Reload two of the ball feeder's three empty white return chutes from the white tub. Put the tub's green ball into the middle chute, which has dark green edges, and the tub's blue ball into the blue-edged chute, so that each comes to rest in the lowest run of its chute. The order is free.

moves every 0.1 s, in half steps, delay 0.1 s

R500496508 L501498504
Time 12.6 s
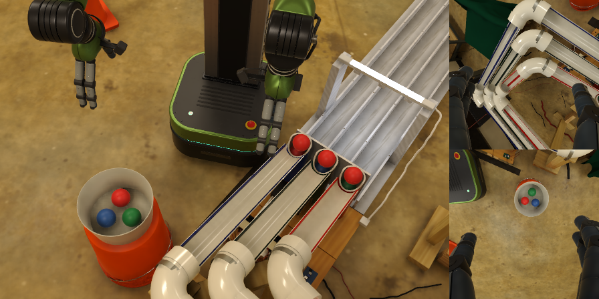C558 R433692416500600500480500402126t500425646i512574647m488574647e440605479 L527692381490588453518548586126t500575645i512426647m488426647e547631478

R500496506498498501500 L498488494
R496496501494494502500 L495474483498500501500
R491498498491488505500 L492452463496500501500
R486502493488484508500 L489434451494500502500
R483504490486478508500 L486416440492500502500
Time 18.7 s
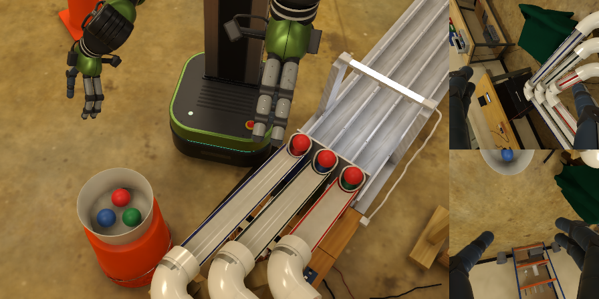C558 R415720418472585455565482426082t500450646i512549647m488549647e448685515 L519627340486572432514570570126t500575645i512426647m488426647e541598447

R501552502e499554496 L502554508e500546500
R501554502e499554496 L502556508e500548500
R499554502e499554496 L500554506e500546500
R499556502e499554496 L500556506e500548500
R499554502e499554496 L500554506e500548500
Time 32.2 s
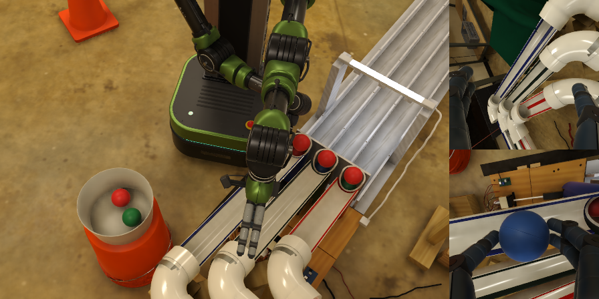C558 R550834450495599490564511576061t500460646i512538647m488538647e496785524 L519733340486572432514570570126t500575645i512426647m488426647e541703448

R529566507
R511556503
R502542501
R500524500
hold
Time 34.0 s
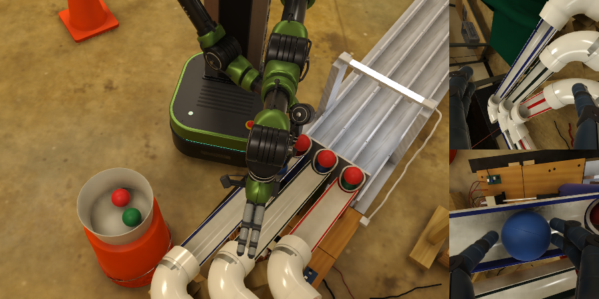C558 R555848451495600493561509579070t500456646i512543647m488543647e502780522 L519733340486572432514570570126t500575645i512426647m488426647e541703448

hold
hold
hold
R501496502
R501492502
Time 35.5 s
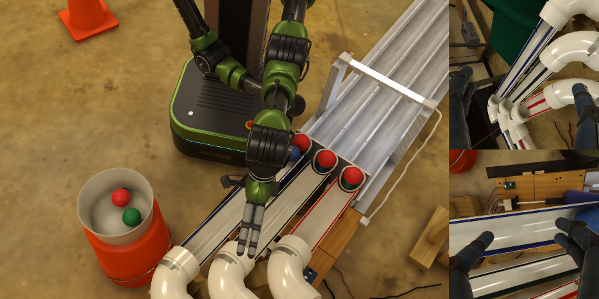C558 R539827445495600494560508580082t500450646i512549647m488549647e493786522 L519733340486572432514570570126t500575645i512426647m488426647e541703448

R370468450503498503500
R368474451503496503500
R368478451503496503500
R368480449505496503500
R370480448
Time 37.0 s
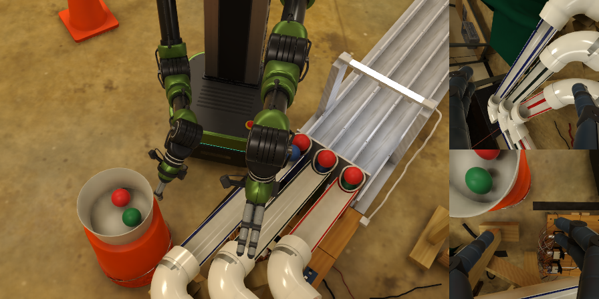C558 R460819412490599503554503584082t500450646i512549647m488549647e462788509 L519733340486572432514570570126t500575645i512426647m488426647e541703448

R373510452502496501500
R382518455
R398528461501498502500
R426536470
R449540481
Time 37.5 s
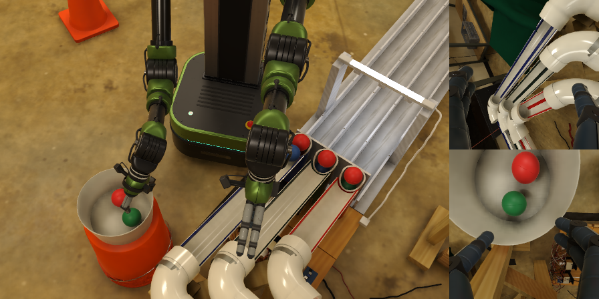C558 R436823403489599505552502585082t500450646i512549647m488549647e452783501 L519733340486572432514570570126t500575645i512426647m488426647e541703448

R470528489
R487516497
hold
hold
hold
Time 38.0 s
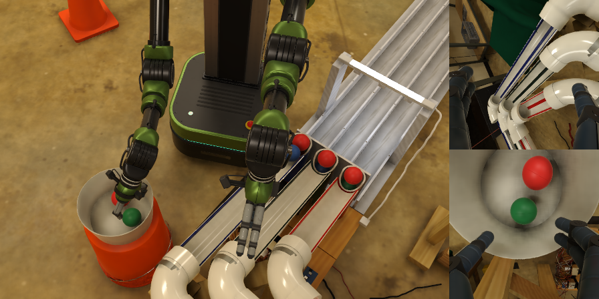C558 R431828401489599504552502585082t500450646i512549647m488549647e449782499 L519733340486572432514570570126t500575645i512426647m488426647e541703448

R498514501502500499500
R496534499
R491562498503500497500
R490582501505500496500
R488594503
R489596507
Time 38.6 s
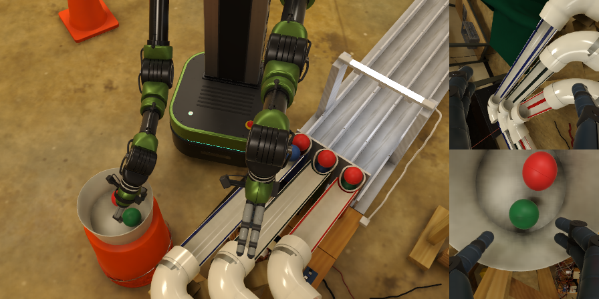C558 R430836400490599506552500585082t500450646i512549647m488549647e449781498 L519733340486572432514570570126t500575645i512426647m488426647e541703448

R490586509
R492574508500500500500
R495554505
R497536503
R499518502
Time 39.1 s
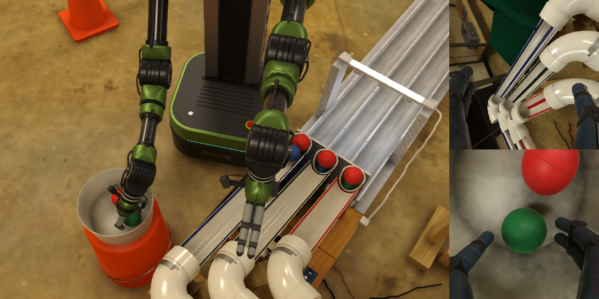C558 R428853401491599508552498585082t500450646i512549647m488549647e448779496 L519733340486572432514570570126t500575645i512426647m488426647e541703448

hold
hold
hold
Rt500504500i500496500m500497500
Rt500505500m500496500
Ri500496500m500496500
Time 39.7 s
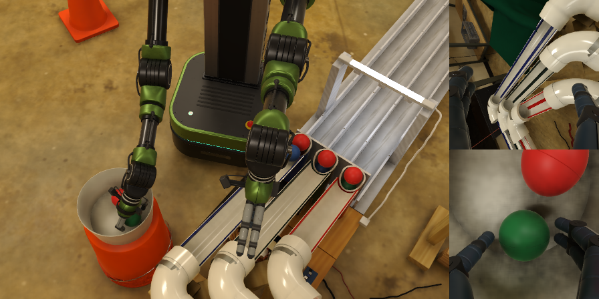C558 R428856401490599508552498585079t500452646i512547647m488548647e447778496 L519733340486572432514570570126t500575645i512426647m488426647e541703448

Rt500505500i500496500m500496500
Rt500505500i500495500m500496500
Rt500505500i500495500m500495500
Rt500505500i500495500m500495500
Rt500505500i500495500m500495500
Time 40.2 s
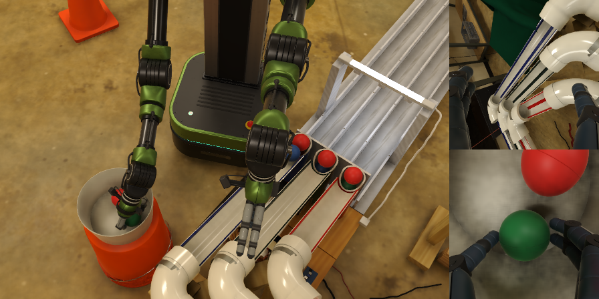C558 R428856401490599508552498585065t500459646i512541647m488541647e447778496 L519733340486572432514570570126t500575645i512426647m488426647e541703448

Rt500505500i500495500m500495500
Rt500501500i500499500m500499500
R501496502t500503499i500498499m500498499
R501484502
R501468502t500504500i500497500
R502442499i500497500
R501420498
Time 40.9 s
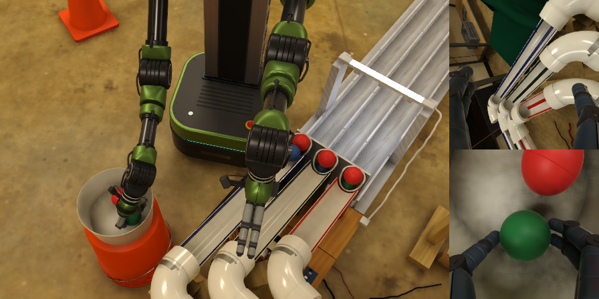C558 R428852401490599508552498585061t500461646i512539647m488540646e448779497 L519733340486572432514570570126t500575645i512426647m488426647e541703448

R507396494
R512382492
R514388492
R513406494
R510440497
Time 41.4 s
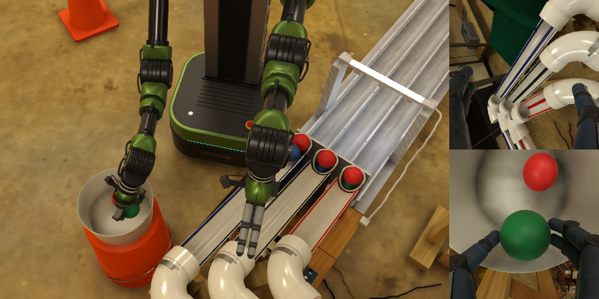C558 R430832400490599507552499585061t500461646i512539647m488540646e448780497 L519733340486572432514570570126t500575645i512426647m488426647e541703448

hold
hold
R500496500
hold
hold
R513482503
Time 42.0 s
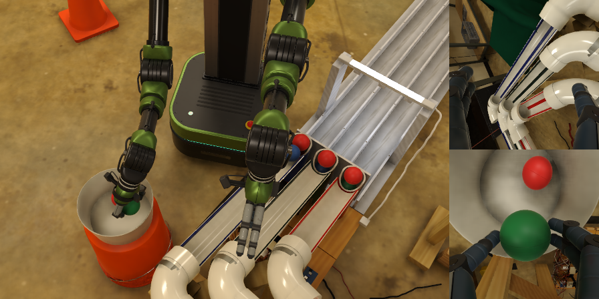C558 R431827399490599508552498585061t500461646i512539647m488540646e449779496 L519733340486572432514570570126t500575645i512426647m488426647e541703448

R528466505499500498500
R558452509497502497500
R585452514494502493500
R613458519492502492500
R629464523491502490500
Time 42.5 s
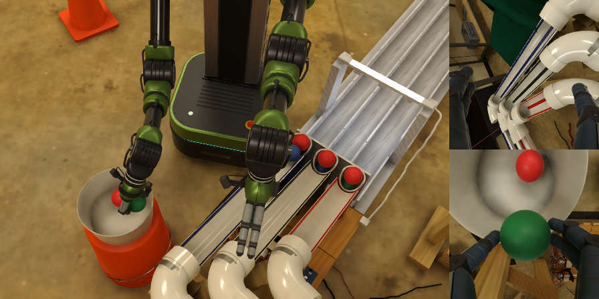C558 R438821400492599506553499585061t500461646i512539647m488540646e452779497 L519733340486572432514570570126t500575645i512426647m488426647e541703448

R637470525491502490500
R640476526489502489500
R638482527489502489500
R636484529488502487500
R637488531488502487500
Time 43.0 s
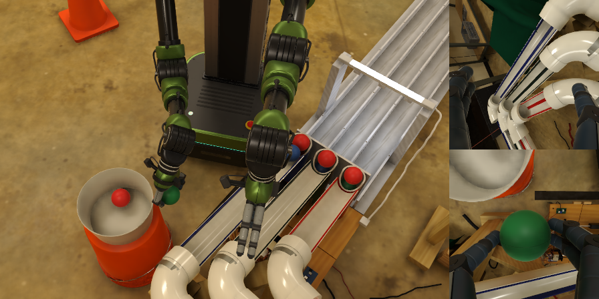C558 R466815405499600499554502584061t500461646i512539647m488540646e462783502 L519733340486572432514570570126t500575645i512426647m488426647e541703448

R639492533488504485500
R641496530486504485500
R642500526486504485500
R641500524486502485500
R641502524486502485500
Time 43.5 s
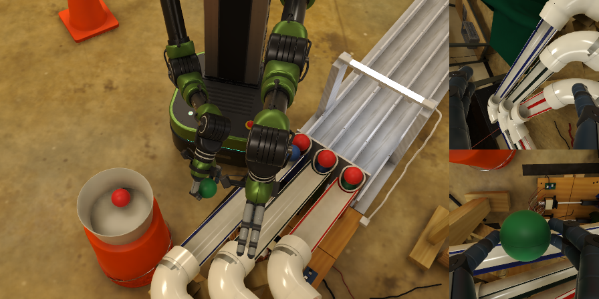C558 R498814411509599488556505582061t500461646i512539647m488540646e473786509 L519733340486572432514570570126t500575645i512426647m488426647e541703448

R641506524486502485500
R641510524486502487500
R641514524488502487500
R637518525488502487500
R637524523488502487500
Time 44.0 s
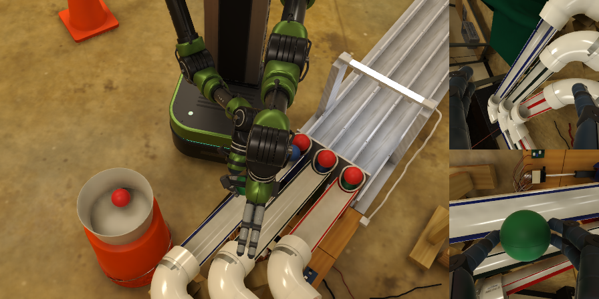C558 R524816414517596479558507581061t500461646i512539647m488540646e482785512 L519733340486572432514570570126t500575645i512426647m488426647e541703448

R636528521488502487500
R634534520489502489500
R628544519489502489500
R614556515
R596566509494502493500
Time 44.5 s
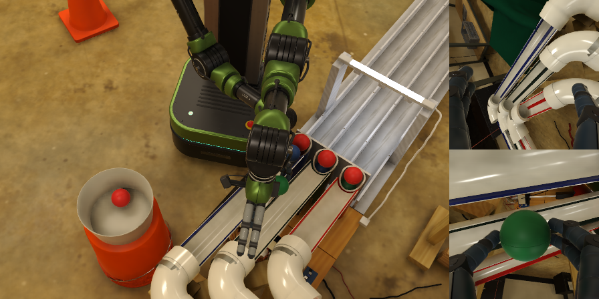C558 R555823419525592471560509579061t500461646i512539647m488540646e495779513 L519733340486572432514570570126t500575645i512426647m488426647e541703448

R566568505
R536566503497500497500
R515554502
R504542501
R500524500
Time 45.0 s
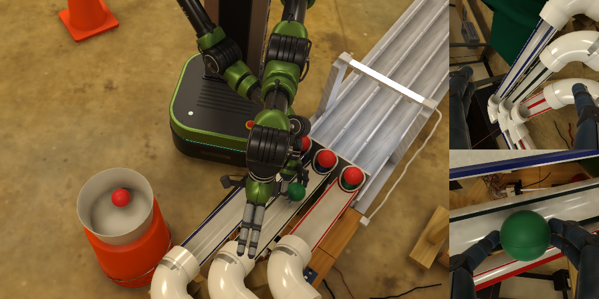C558 R566836419527591469561509579061t500461646i512539647m488540646e502773511 L519733340486572432514570570126t500575645i512426647m488426647e541703448

hold
hold
hold
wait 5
R497500503
R495504505t500503499i500498500m500498500
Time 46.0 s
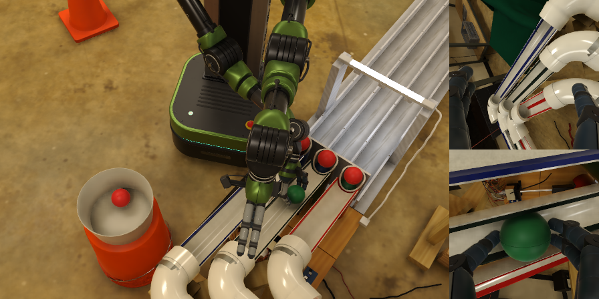C558 R566839419527591469561509579061t500461646i512539647m488540646e502772511 L519733340486572432514570570126t500575645i512426647m488426647e541703448

Rt500501500i500499500m500499500
Rt500499500i500501500m500501500
R499498502t500498500i500502500m500502500
Rt500496500i500504500m500504500
Rt500495500i500505500m500505500
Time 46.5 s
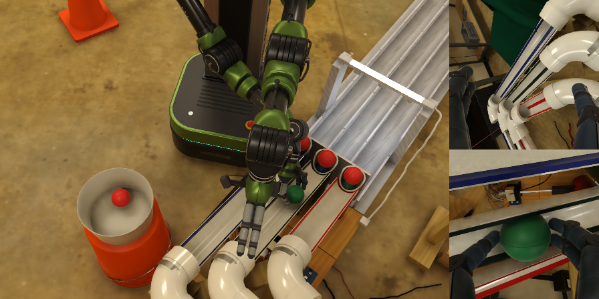C558 R566840419527591469561509579064t500460646i512540647m488541646e502772511 L519733340486572432514570570126t500575645i512426647m488426647e541703448

Rt500491500i500508500m500508500
Ri500506500m500506500
hold
hold
hold
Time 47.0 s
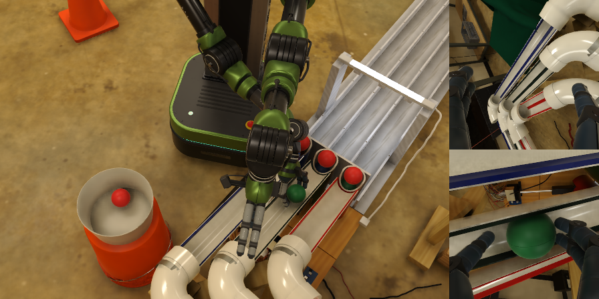C558 R566840419527591469561509579081t500451646i512548647m488549646e502772511 L519733340486572432514570570126t500575645i512426647m488426647e541703448

R499496502
R499492504
R497482505
R496470507
R492448510
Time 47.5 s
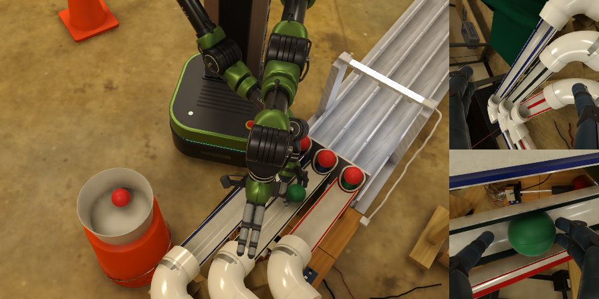C558 R566838420527591469561509579082t500450646i512549647m488549646e501773512 L519733340486572432514570570126t500575645i512426647m488426647e541703448

R488424516
R486400518
R482384519
R483384521
R484392519
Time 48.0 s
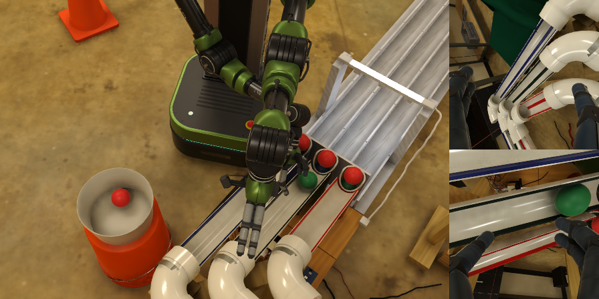C558 R563819423528591468561509579082t500450646i512549647m488549646e498779516 L519733340486572432514570570126t500575645i512426647m488426647e541703448

R486412518
R489432513
R492458508
hold
hold
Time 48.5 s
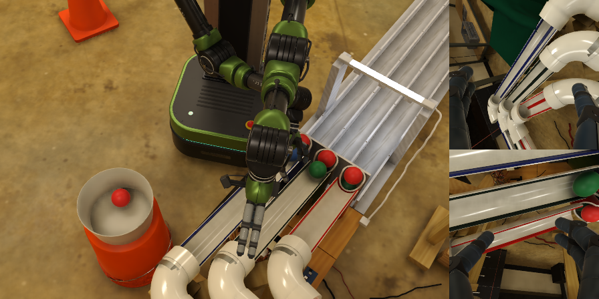C558 R561806425528591469561509579082t500450646i512549647m488549646e497779516 L519733340486572432514570570126t500575645i512426647m488426647e541703448

hold
hold
hold
hold
hold
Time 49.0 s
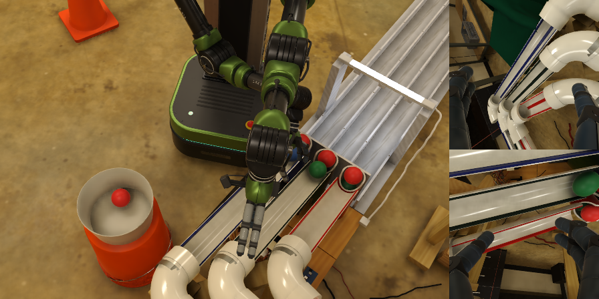C558 R561806425527591469561509579082t500450646i512549647m488549646e497779516 L519733340486572432514570570126t500575645i512426647m488426647e541703448

hold
hold
hold
hold
hold
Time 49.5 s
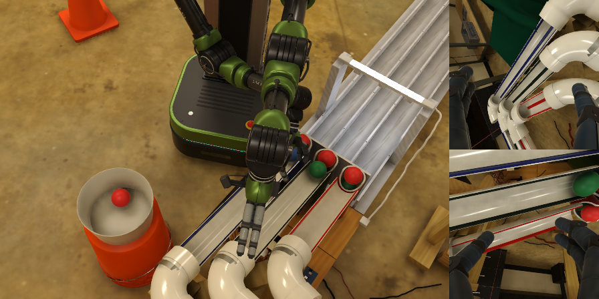C558 R561806425527591469561509579082t500450646i512549647m488549646e497779516 L519733340486572432514570570126t500575645i512426647m488426647e541703448

done
